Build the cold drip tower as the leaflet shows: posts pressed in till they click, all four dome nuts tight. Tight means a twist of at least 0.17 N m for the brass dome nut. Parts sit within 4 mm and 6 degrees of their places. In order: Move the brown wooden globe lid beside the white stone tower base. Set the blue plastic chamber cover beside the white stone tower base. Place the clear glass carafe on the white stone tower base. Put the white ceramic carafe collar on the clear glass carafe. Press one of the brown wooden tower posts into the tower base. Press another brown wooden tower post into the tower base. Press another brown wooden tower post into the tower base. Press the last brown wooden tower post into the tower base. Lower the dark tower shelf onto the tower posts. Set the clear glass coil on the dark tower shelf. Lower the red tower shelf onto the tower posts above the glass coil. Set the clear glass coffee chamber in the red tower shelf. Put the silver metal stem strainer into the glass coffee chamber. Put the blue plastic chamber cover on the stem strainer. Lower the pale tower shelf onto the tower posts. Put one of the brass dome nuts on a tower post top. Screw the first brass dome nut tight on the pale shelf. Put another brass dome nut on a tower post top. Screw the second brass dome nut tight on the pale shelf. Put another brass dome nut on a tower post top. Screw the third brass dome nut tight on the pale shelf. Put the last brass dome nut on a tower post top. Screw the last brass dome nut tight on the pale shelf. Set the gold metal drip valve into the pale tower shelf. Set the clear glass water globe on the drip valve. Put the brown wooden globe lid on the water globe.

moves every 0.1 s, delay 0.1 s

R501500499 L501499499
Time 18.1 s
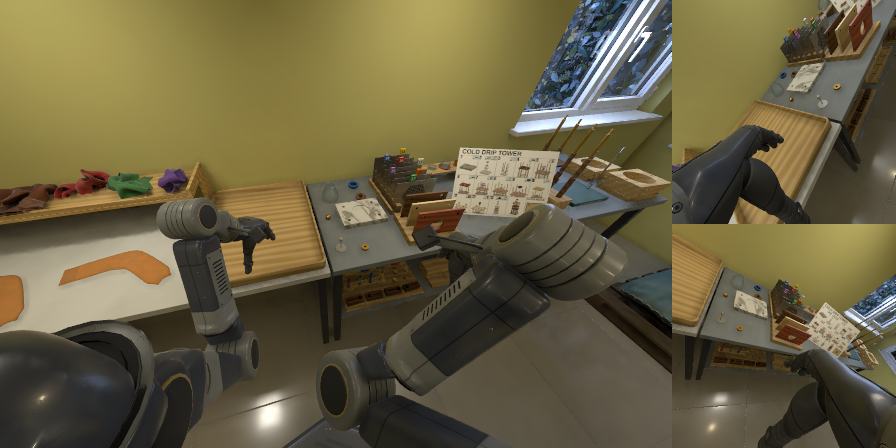C543 R554591313500600500526500597096t515488623i521606624m504606625r487607622l472604602e508600271 L450613347500600500474500403096t515512623i521394624m504394625r487393622l472396602e448628288 E515542

hold
Ri501500500r500489501l500498501
R501499498i502500500m501500500r500458494l502476507
Ri502500500m502500500r502437467l506446496
Rr503450448l507440468
Rl505463455
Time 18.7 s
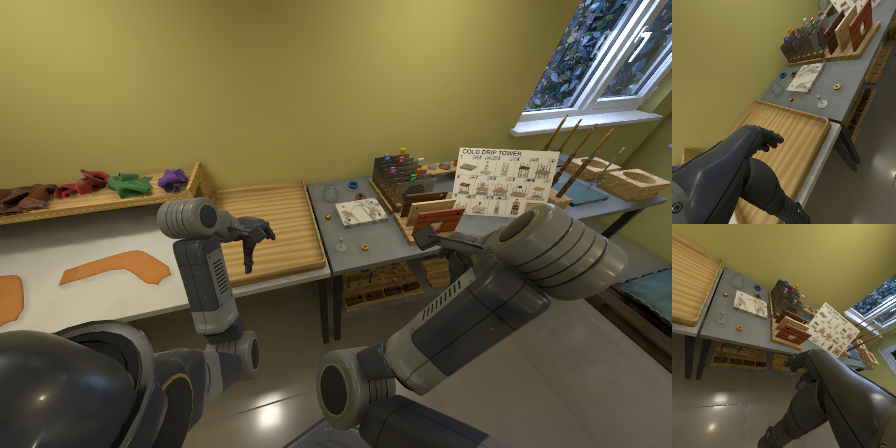C543 R554591312500600500526500597096t515488623i523605624m505606625r489549602l476561605e508600271 L450613347500600500474500403096t515512623i521394624m504394625r487393622l472396602e448628288 E515542

Rl501489465
Rl500500486
Rr500501495l500501494
E490501
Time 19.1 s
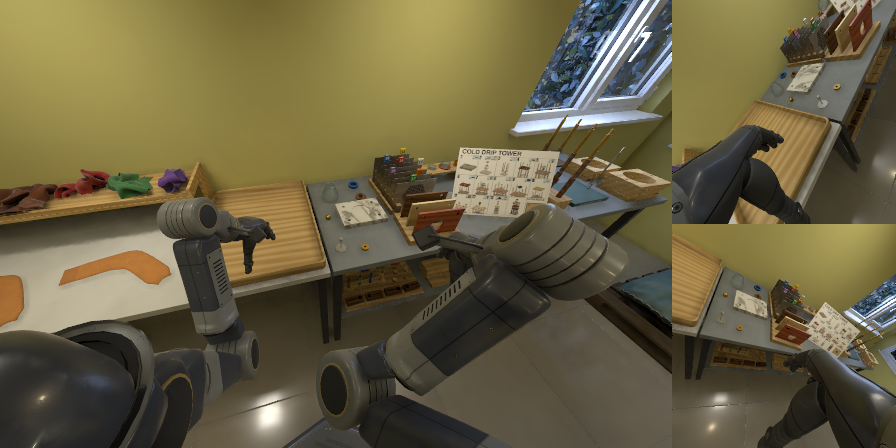C543 R554591312500600500526500597096t515488623i523606624m506606625r490539570l478538562e508600271 L450613347500600500474500403096t515512623i521394624m504394625r487393622l472396602e448628288 E515542

Rr500500498 E465503
Rr500500499 E432506
E402508
E386510
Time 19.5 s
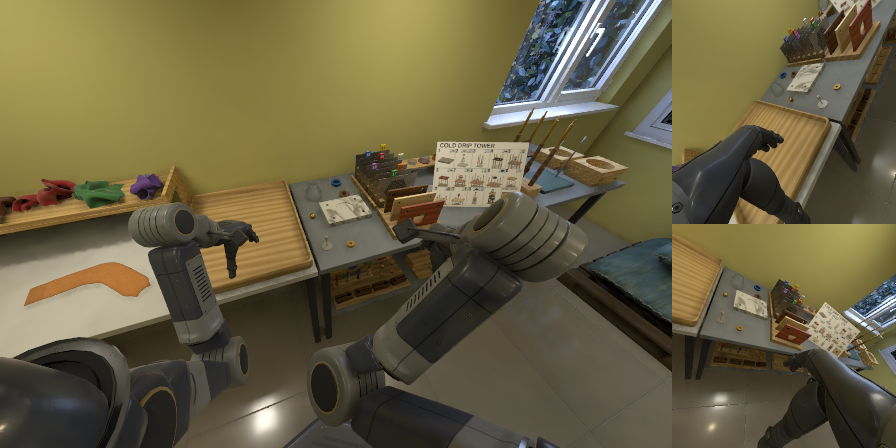C544 R538591321500600500508500600096t515488623i523606624m506606625r490540567l479539560e500599272 L430613336500600500492500400096t515512623i521394624m504394625r487393622l472396602e438628277 E505543

E386510
E405508
E438505
hold
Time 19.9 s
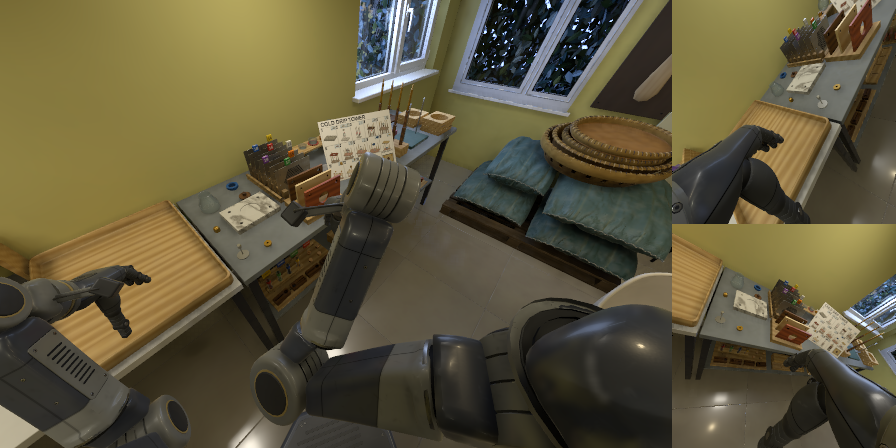C546 R493590328500600500463500593096t515488623i523606624m506606625r490540566l479539560e481599268 L389612293500600500537500407096t515512623i521394624m504394625r487393622l472396602e423627244 E478545

hold
hold
hold
hold
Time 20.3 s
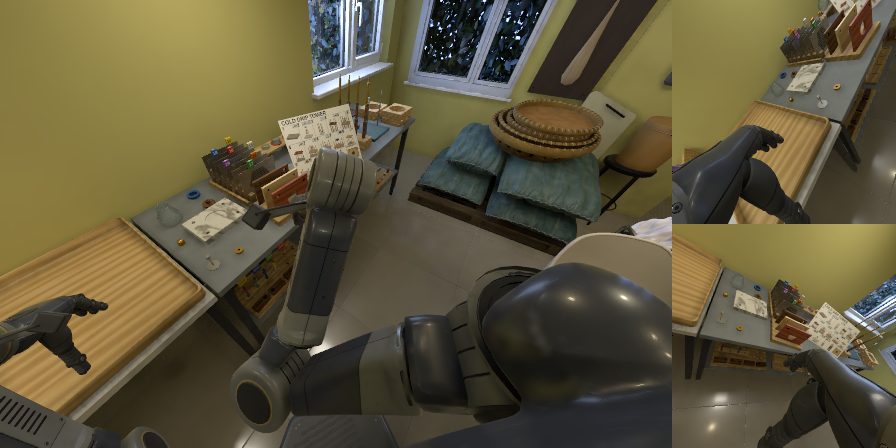C546 R486590328500600500456500590096t515488623i523606624m506606625r490540566l479539560e478599266 L385612285500600500544500410096t515512623i521394624m504394625r487393622l472396602e422627239 E474546

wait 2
B501498506
B503494518
B505489532
L502499500 B507484545
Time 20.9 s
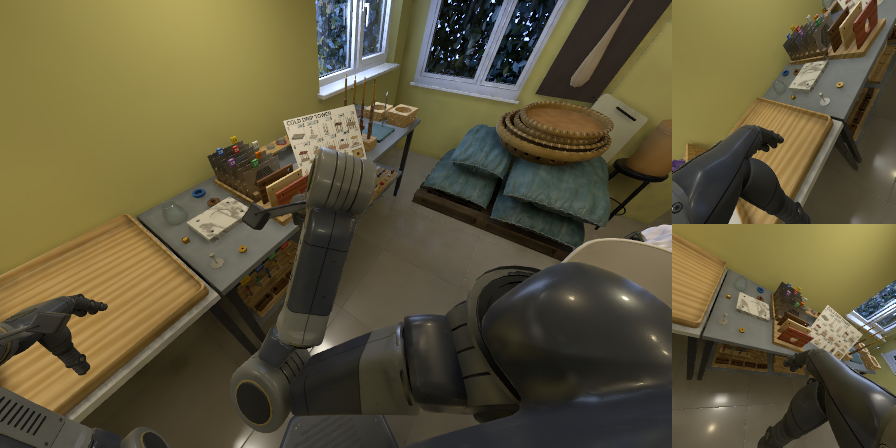C546 R486590328500600500456500590096t515488623i523606624m506606625r490540566l479539560e479599267 L385612286500600500544500410096t515512623i521394624m504394625r487393622l472396602e422627240 E474546

B509480556
B511478564
B512477569
B512476570
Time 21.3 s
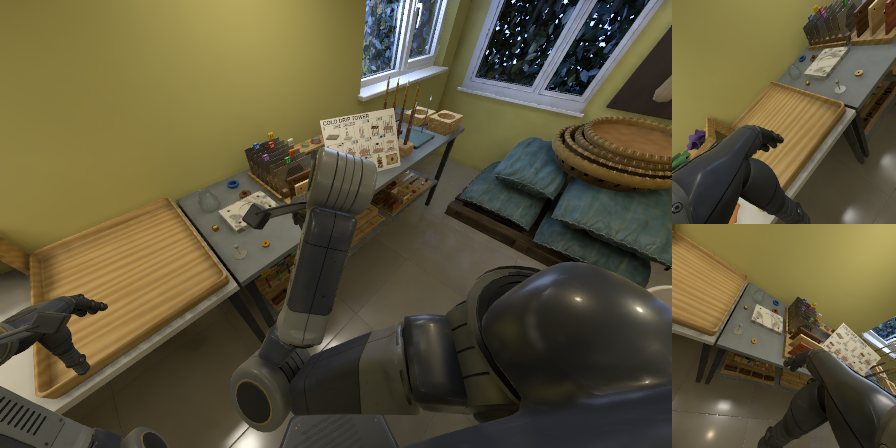C546 R486590328500600500456500590096t515488623i523606624m506606625r490540566l479539560e478598266 L385612285500600500544500410096t515512623i521394624m504394625r487393622l472396602e422627239 E474546

R500500499 B512477569
B511479564
B509481556
B507484545
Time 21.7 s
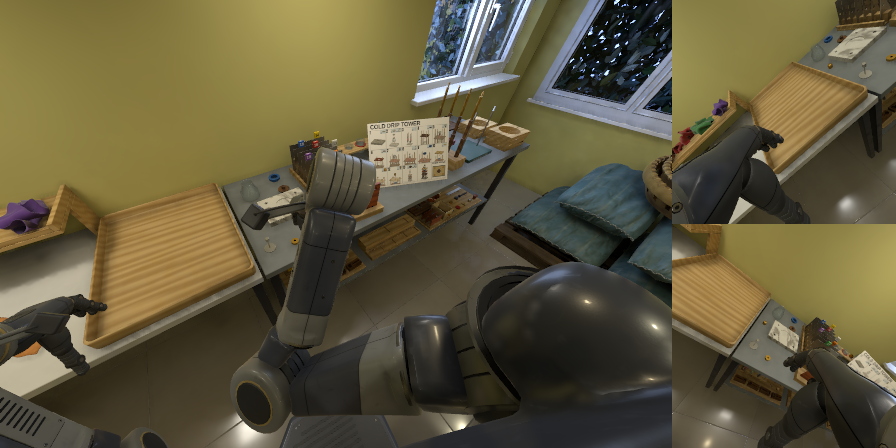C546 R486590328500600500456500590096t515488623i523606624m506606625r490540566l479539560e478599266 L385612285500600500544500410096t515512623i521394624m504394625r487393622l472396602e422627239 E474546

B505489532
B503494517
B501497508
B503493513
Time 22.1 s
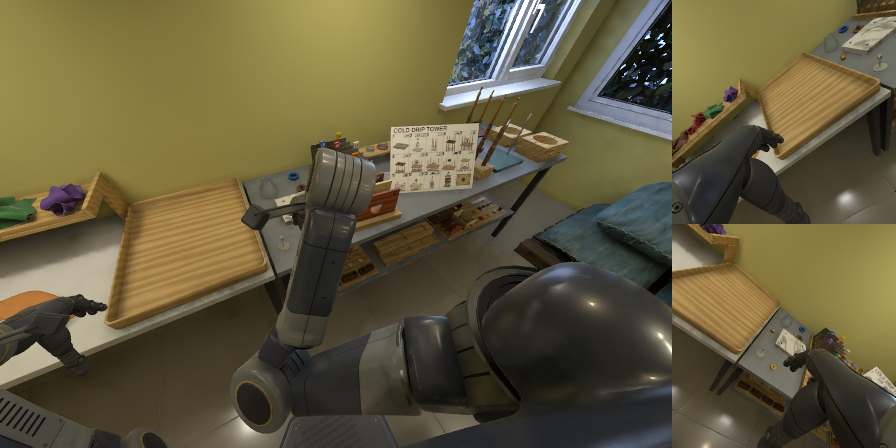C546 R486590328500600500456500590096t515488623i523606624m506606625r490540566l479539560e478599266 L385612285500600500544500410096t515512623i521394624m504394625r487393622l472396602e422627239 E474546

B507485528
B511476543
B514469554
B516465562
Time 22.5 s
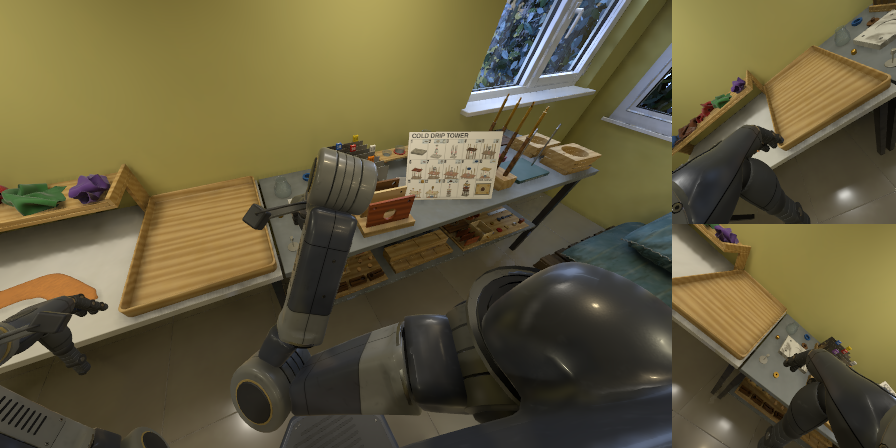C546 R486590328500600500456500590096t515488623i523606624m506606625r490540566l479539560e479599267 L386612286500600500544500410096t515512623i521394624m504394625r487393622l472396602e423627240 E474546

B517463567
B518463569
B517464566
B515468559
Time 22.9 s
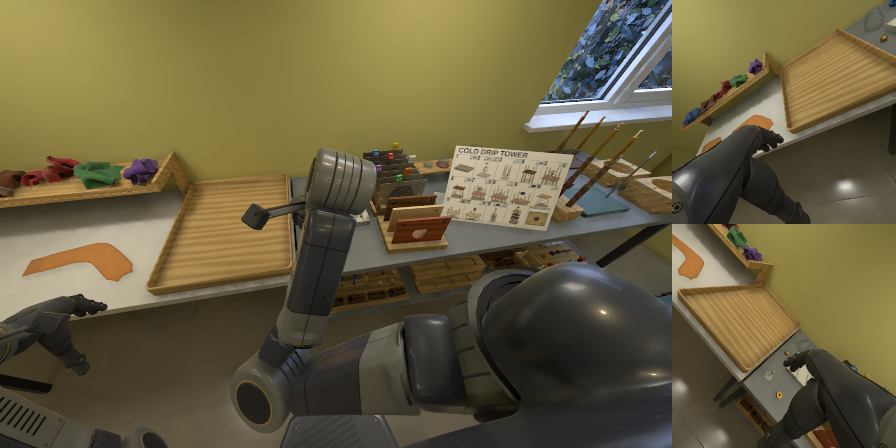C546 R486590328500600500456500590096t515488623i523606624m506606625r490540566l479539560e478599266 L385612285500600500544500410096t515512623i521394624m504394625r487393622l472396602e422627239 E474546

B512473548
B509480536
B505489521
B503495508
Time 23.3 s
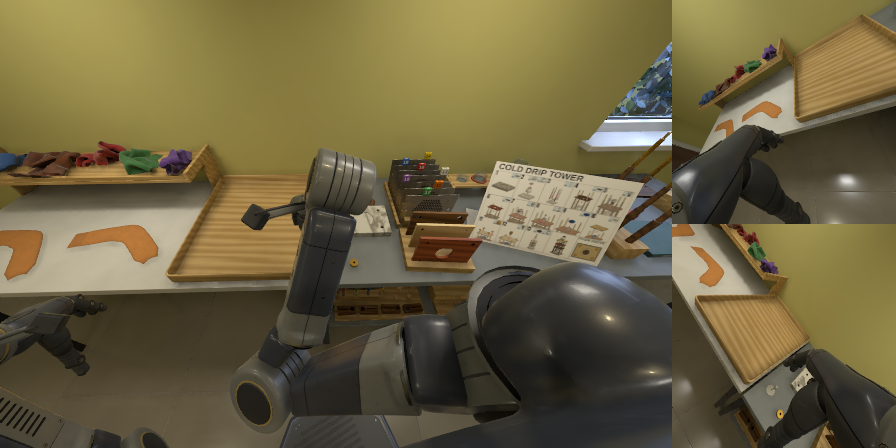C546 R486590327500600500456500590096t515488623i523606624m506606625r490540566l479539560e478599265 L385612285500600500544500410096t515512623i521394624m504394625r487393622l472396602e421627238 E474546

B505491504
B510480509
B516468516
B522458520
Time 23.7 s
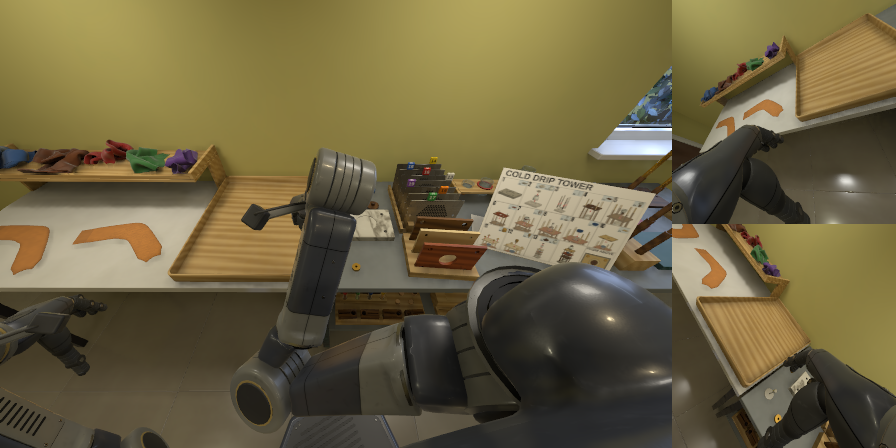C546 R487589329501600500456500590096t515488623i523606624m506606625r490540566l479539560e480599268 L386612286501600500544500410096t515512623i521394624m504394625r487393622l472396602e424627241 E474546

B526451523
B527447526
B528446527
B527449526
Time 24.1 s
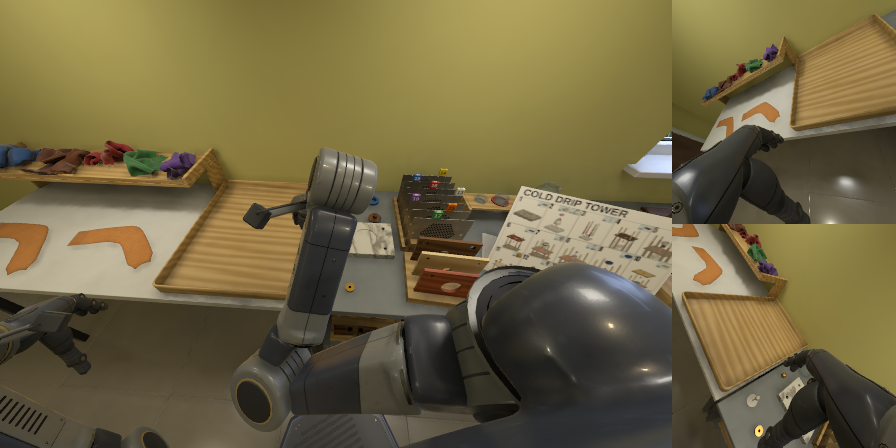C546 R486590328500600500456500590096t515488623i523606624m506606625r490540566l479539560e478599266 L385612285500600500544500410096t515512623i521394624m504394625r487393622l472396602e422627239 E474546

B524454523
B520461519
B515470515
B509482509
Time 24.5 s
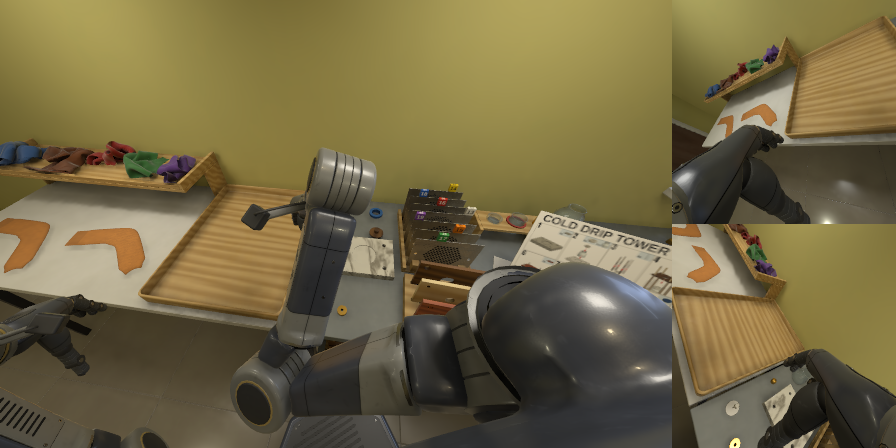C546 R486590327500600500456500590096t515488623i523606624m506606625r490540566l479539560e477599265 L385612285500600500544500410096t515512623i521394624m504394625r487393622l472396602e421627238 E474546

B504493503
hold
hold
hold
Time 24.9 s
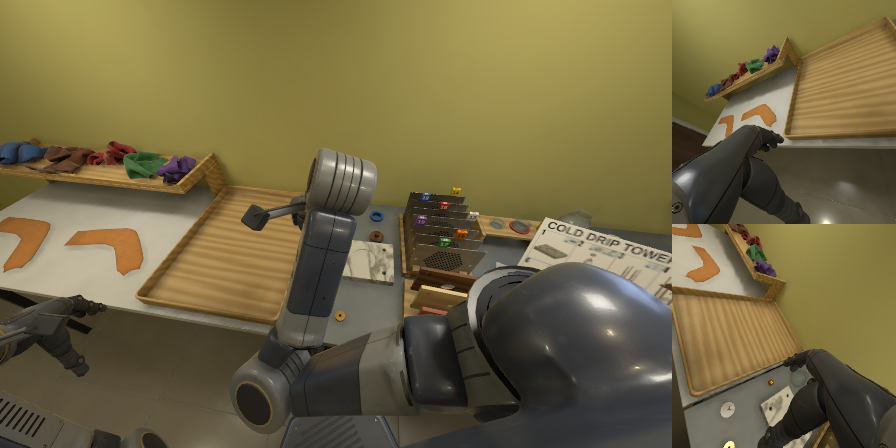C546 R486590327500600500456500590096t515488623i523606624m506606625r490540566l479539560e479599266 L385612285500600500544500410096t515512623i521394624m504394625r487393622l472396602e422627239 E474546

hold
hold
hold
hold
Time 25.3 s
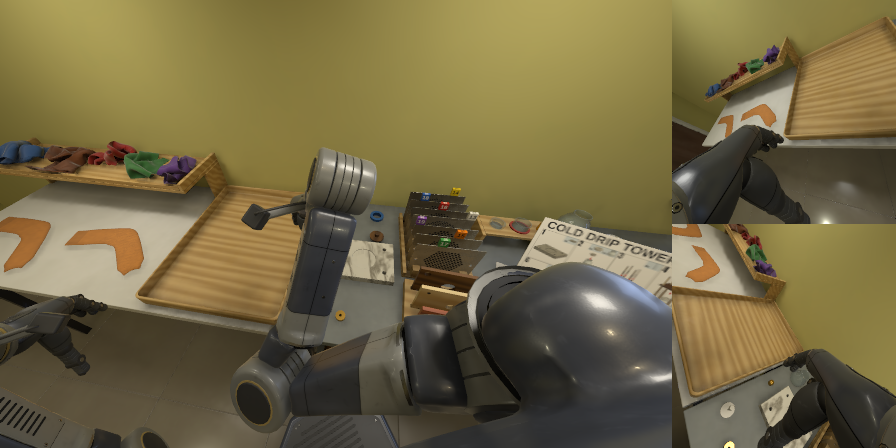C546 R486590328500600500456500590096t515488623i523606624m506606625r490540566l479539560e478599266 L385612285500600500544500410096t515512623i521394624m504394625r487393622l472396602e422627239 E474546

hold
Le497500496
Le492500489
Le488499485
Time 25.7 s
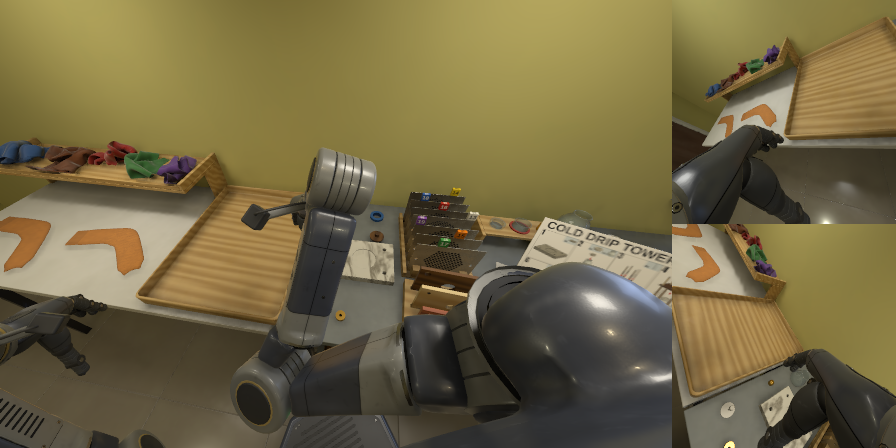C546 R486590328500600500456500590096t515488623i523606624m506606625r490540566l479539560e478599266 L385612285500600500544500410096t515512623i521394624m504394625r487393622l472396602e420627237 E474546

Le487499484
Le487498484
Le487497484
Le487496483
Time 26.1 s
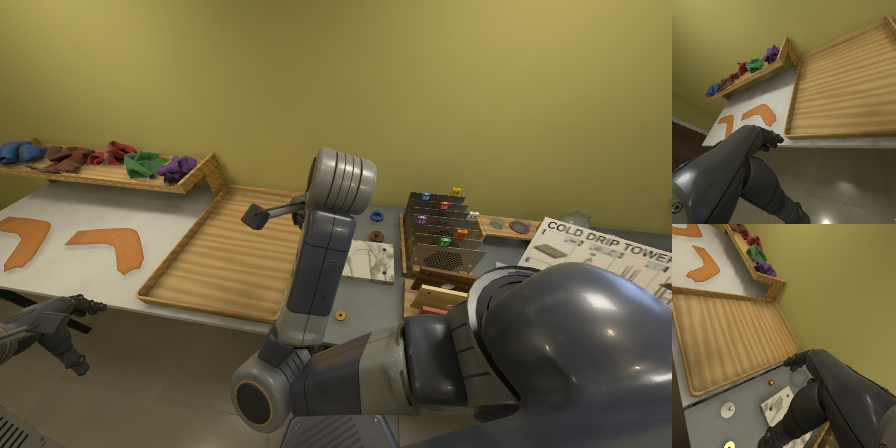C546 R486590328500600500456500590096t515488623i523606624m506606625r490540566l479539560e478599266 L385612285500600500544500410096t515512623i521394624m504394625r487393622l472396602e415626230 E474546

R504502503500502500500t500505501i500492501m500495500 L503501497e491497481
R512510513501507499500t500512501i500485501m500488500e499498492 L510507487501497501500e508506479
R521519523502513498500t500512501i501486500m500488500e496494486 L517515477502495501500e531517477
R524522527502515498500t500513500i501489500m500488500e496494488 L519525474503494502500e550521474
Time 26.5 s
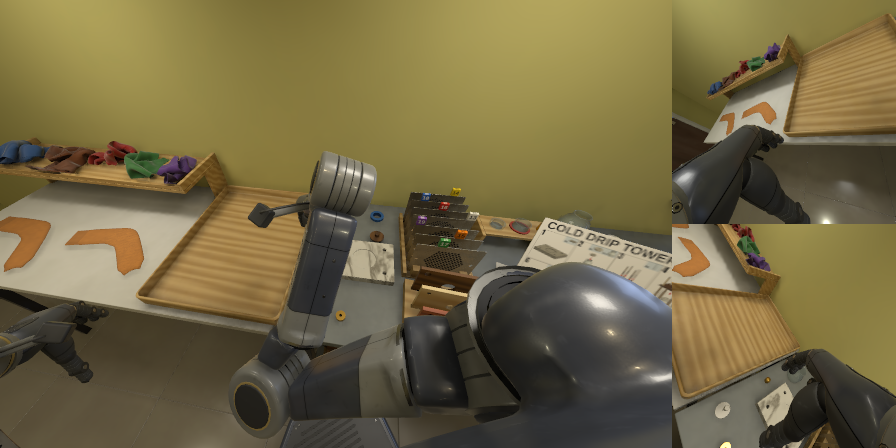C546 R491594333502600501466500594080t515498624i523591625m506596625r490540566l479539560e478598263 L389616280499600501547501412096t515512623i521394624m504394625r487393622l472396602e419629220 E474546

R524522527502515498500t500512500i500488500m500488500e501502498 L519531475503493502500e569520477
R524522528502515497500t500513500i500487500m500488500e507512506 L518533477503493501500
R524522528502516497500t500512500i500488500m500488500e509515509 L517533479502494502500
R523522527502515498500t500511500m500488500 L517533479502494502500
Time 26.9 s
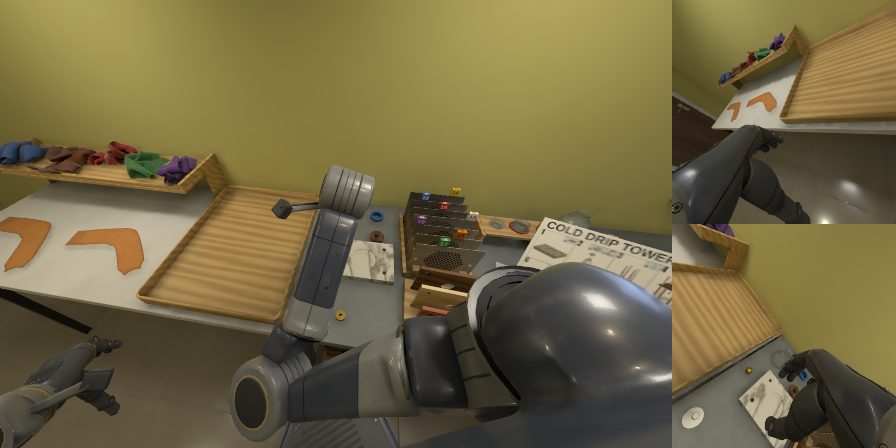C546 R500604346506600502489499599050t515513624i524576625m506581625r490540566l479539560e479600265 L396630270496600506556507417096t515512623i521394624m504394625r487393622l472396602e455635215 E474546

R523523529503516498500t500510500i500495500m500490500e514519513 L516534478502493502500
R528527534503519497500t500502500i500496500m501495500 L517536476502493502500e584466507
R533531539503522497500t500503500m501497500 L517536476502493501500e570461504
R534533541503523497500t500503499m500498499 L515531480502494501500e550465505
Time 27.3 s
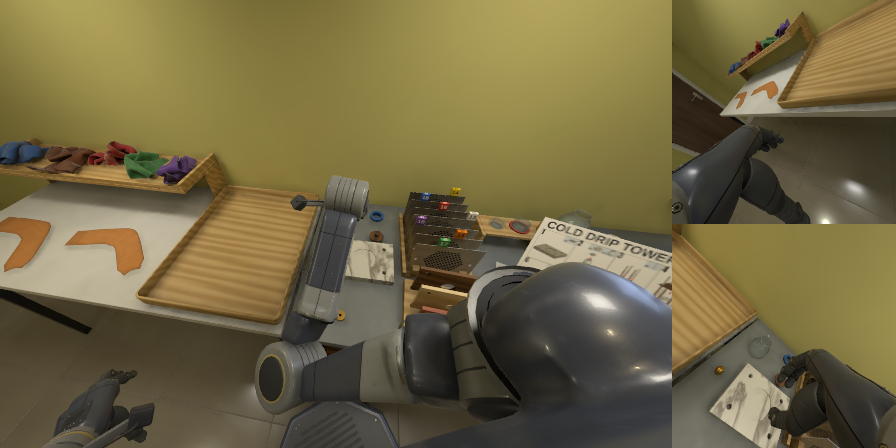C546 R512616361510599503517496598036t515521624i524571625m507571625r490540566l479539560e484607272 L402646260493599509564511424096t515512623i521394624m504394625r487393622l472396602e491622219 E474546

R533533542503523496500t499500500m500499500 L510522486501496501500e531475508
R533533542503523496500t500503500i500498500m500498500 L505511493500498501500e514488506
R533533541503523496500t500499500i499500500m500500501
R533532541504523496500t500501500i500501500
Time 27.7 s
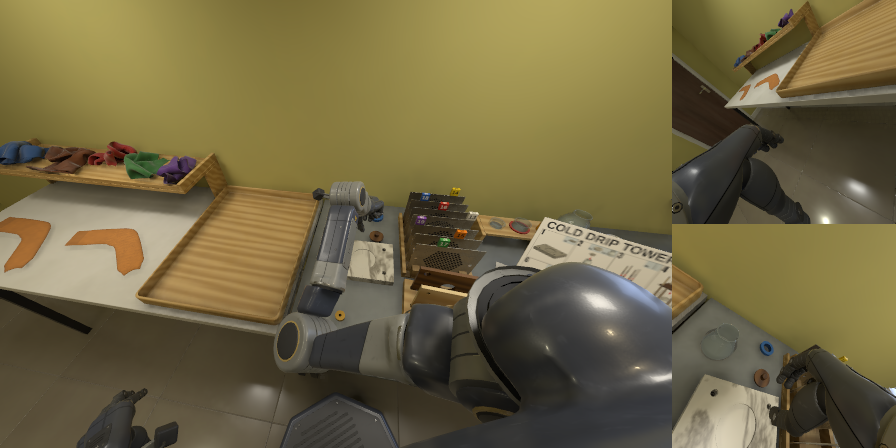C546 R527631380517599501550491586031t515523624i524569625m506570625r490540566l479539560e489608285 L405652257491599510567513427096t515512623i521394624m504394625r487393622l472396602e500615221 E474546

R531531539504521497500i500501500m500501500
R526530532503516497500
R519528523502511498500
R510525512
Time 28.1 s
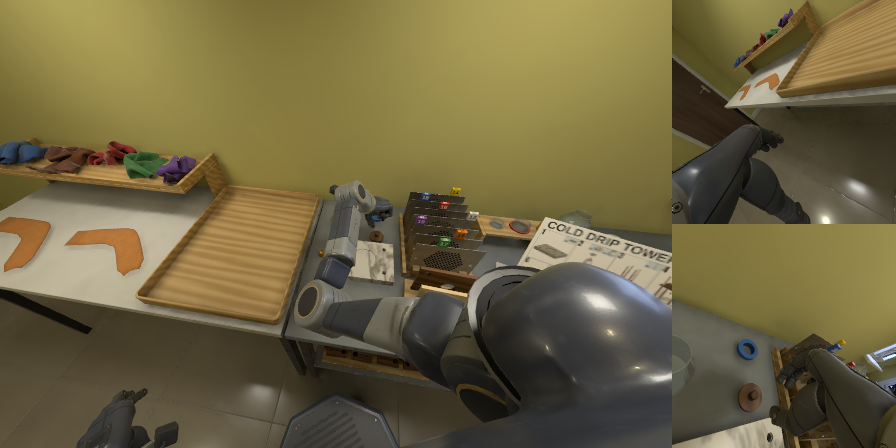C546 R539645394521598499570486570032t515523624i524570625m506570625r490540566l479539560e497608299 L405651257491599510567513427096t515512623i521394624m504394625r487393622l472396602e500615221 E474546

R503520504
R500510500
hold
hold
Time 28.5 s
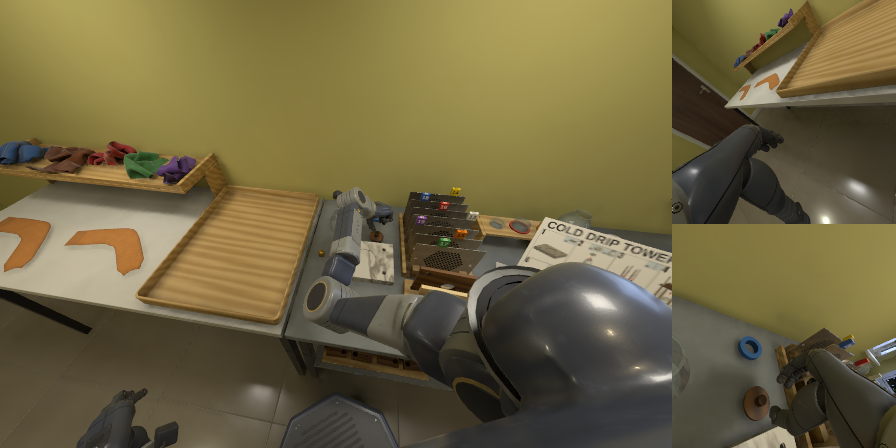C546 R539651396521598500570485570032t515523624i524570625m506571625r490540566l479539560e499610299 L405651257491599510567513427096t515512623i521394624m504394625r487393622l472396602e500615221 E474546

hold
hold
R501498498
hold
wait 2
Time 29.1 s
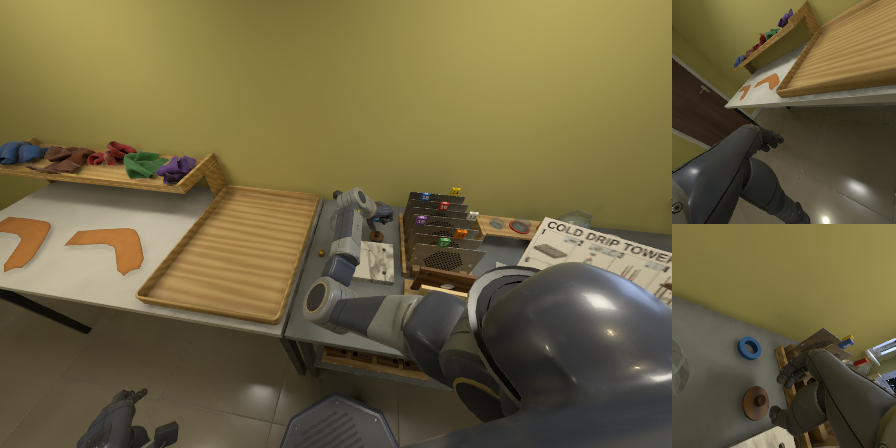C546 R540651396521598500570485570032t515523624i524570625m506571625r490540566l479539560e499610299 L405651257491599510567513427096t515512623i521394624m504394625r487393622l472396602e500615221 E474546

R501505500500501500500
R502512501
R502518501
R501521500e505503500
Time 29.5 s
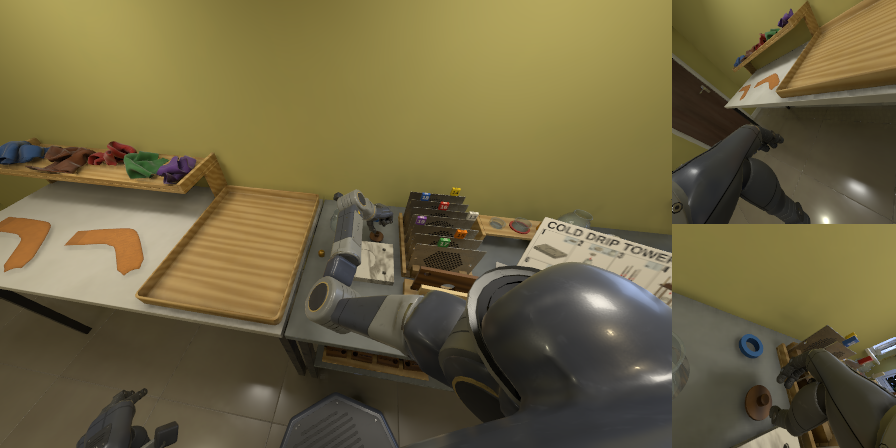C546 R540656396521598499571485569032t515523624i524570625m506571625r490540566l479539560e500611299 L405651257491599510567513427096t515512623i521394624m504394625r487393622l472396602e500615221 E474546

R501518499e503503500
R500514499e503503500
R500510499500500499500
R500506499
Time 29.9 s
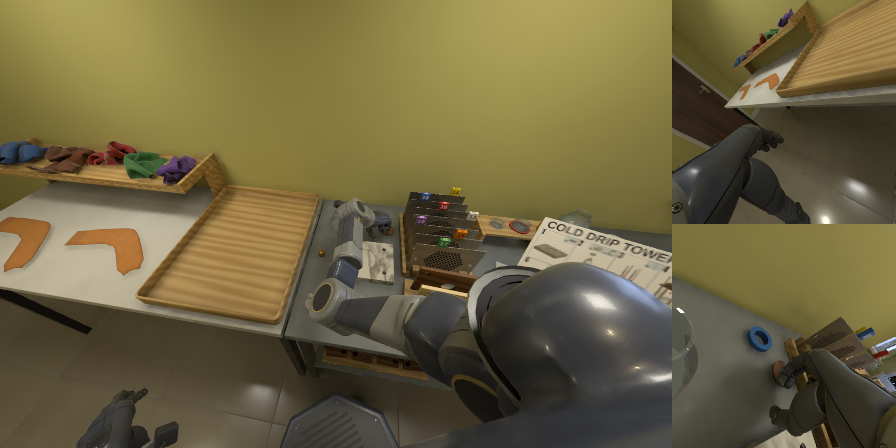C546 R540663396522598499571485569032t515523624i524570625m506571625r490540566l479539560e502612299 L405651257491599510567513427096t515512623i521394624m504394625r487393622l472396602e500615221 E474546

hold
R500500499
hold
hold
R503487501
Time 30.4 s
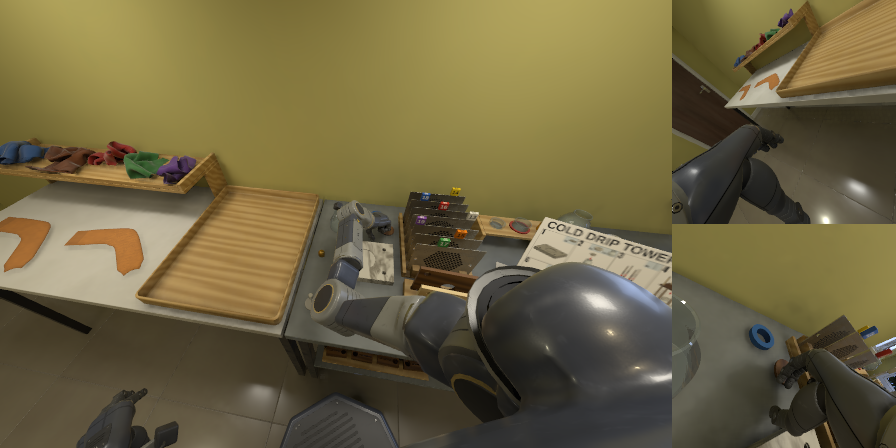C546 R540664396522598499570485569032t515523624i524570625m506571625r490540566l479539560e502612299 L405651257491599510567513427096t515512623i521394624m504394625r487393622l472396602e500615221 E474546

R507476504500499500500
R515478511497495497500
R523486517494491493500
R522493517494491493500
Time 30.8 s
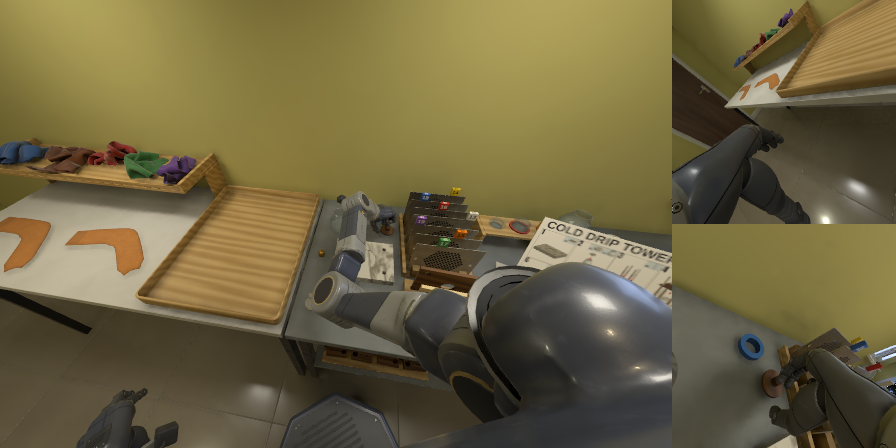C546 R547655401527596497564485575032t515523624i524570625m506571625r490540566l479539560e504609305 L405651257491599510567513427096t515512623i521394624m504394625r487393622l472396602e500615221 E474546

R517497513495493495500
R509498506497496497500
R503498500
hold
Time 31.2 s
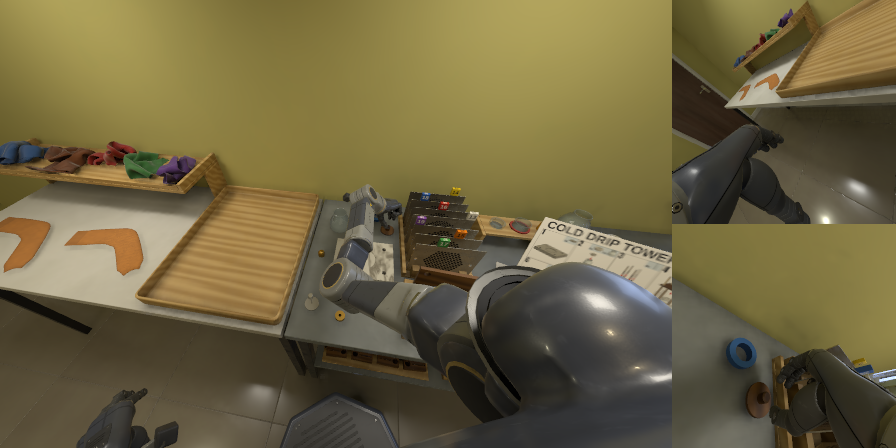C546 R552655404532595493558486580032t515523624i524570625m506571625r490540566l479539560e506608309 L405651257491599510567513427096t515512623i521394624m504394625r487393622l472396602e500615221 E474546

hold
hold
hold
R500504500
R499508500501500499500
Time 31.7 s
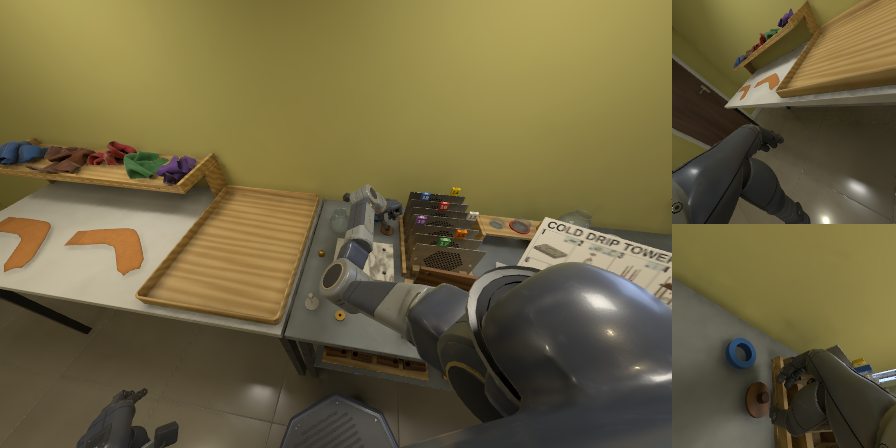C546 R552655405532595494559486580032t515523624i524570625m506571625r490540566l479539560e507608309 L405651257491599510567513427096t515512623i521394624m504394625r487393622l472396602e500615221 E474546

R500512500
R500514499
R500513499e502500501
R500509499
